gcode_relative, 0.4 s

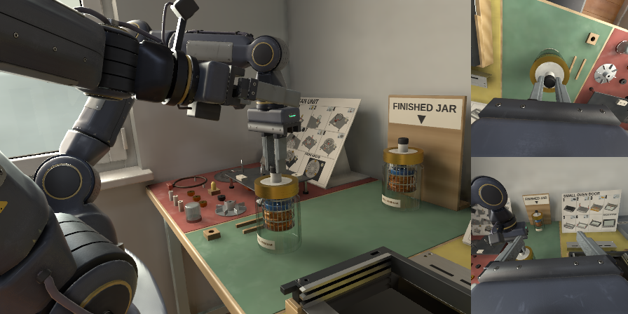R 356 -110 333, 96 8 -27, 8 -100 0, 110. L 455 37 180, -1 0 -100, -18 98 0, 22. Camera 104 -551 368, 40 89 -23, 90 -42 -9

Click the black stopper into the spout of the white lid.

T2 G91 G1 X1.0 Y-0.6 Z-0.1 A0.0 B0.0 C0.0 S36.2
